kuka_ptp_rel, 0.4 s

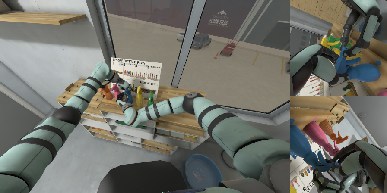R joints 72 17 -95 87 -5 -79 42, 545 77 179, 97 -23 0, 23 97 -9, 8, tips 13 28 105, 20 48 105, 5 50 106. L joints 61 19 -24 53 105 -99 -62, 593 64 170, 31 -12 -94, 35 93 0, 32, tips 12 -17 104, 17 -62 105, 3 -62 105. Torso joints 343. Base. Head -6 45. Camera 95 -8 633, 68 -7 -73, -10 -99 0

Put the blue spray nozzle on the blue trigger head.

R: PTP_REL {A1 -0.07, A2 -0.75, A3 0.44, A4 -0.63, A5 0.92, A6 -0.65, A7 -0.66}
R: GRIP(0.0)
L: GRIP(33.4)
L: SET_index({index_x 0.1, index_y 1.3, index_z 0.2})
